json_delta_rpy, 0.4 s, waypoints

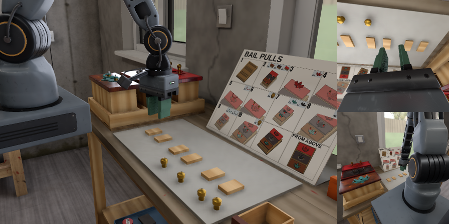R 336 -190 132, 0 1 -100, -17 99 1, 28. Base. Camera -81 -795 376, 56 76 -32, 80 -60 0

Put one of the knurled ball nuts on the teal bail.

{"arm": {"position": {"x": -34.3, "y": -70.0, "z": -58.9}, "rotation": {"roll": -0.6, "pitch": 0.1, "yaw": 3.0}}}
